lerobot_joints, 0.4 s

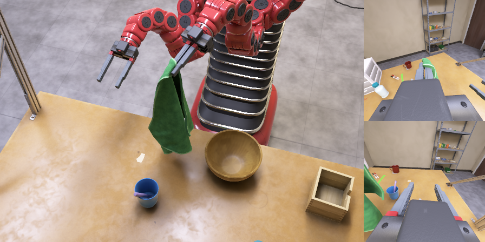R joints 22 13 -24 35 -26 -34 -38, 689 -331 314, 96 -12 -26, -12 -99 0, 56. L joints -46 26 23 24 20 -33 7, 737 -96 487, 91 -33 -26, -34 -94 0, 3. Torso joints 549. Camera 1541 177 1409, -56 -17 -81, -29 96 0
{"right_j1.pos": 22.0, "right_j2.pos": 13.2, "right_j3.pos": -24.0, "right_j4.pos": 35.3, "right_j5.pos": -25.6, "right_j6.pos": -34.0, "right_j7.pos": -38.0, "right_grip.pos": 70, "left_j1.pos": -45.7, "left_j2.pos": 25.8, "left_j3.pos": 22.6, "left_j4.pos": 24.0, "left_j5.pos": 20.3, "left_j6.pos": -33.0, "left_j7.pos": 7.3, "left_grip.pos": 3, "t1.pos": 549.2}

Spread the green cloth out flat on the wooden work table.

{"right_j1.pos": 22.1, "right_j2.pos": 13.2, "right_j3.pos": -24.0, "right_j4.pos": 35.3, "right_j5.pos": -25.6, "right_j6.pos": -34.0, "right_j7.pos": -38.0, "right_grip.pos": 70, "left_j1.pos": -45.6, "left_j2.pos": 25.8, "left_j3.pos": 22.6, "left_j4.pos": 24.0, "left_j5.pos": 20.3, "left_j6.pos": -33.0, "left_j7.pos": 7.3, "left_grip.pos": 0, "t1.pos": 549.2}
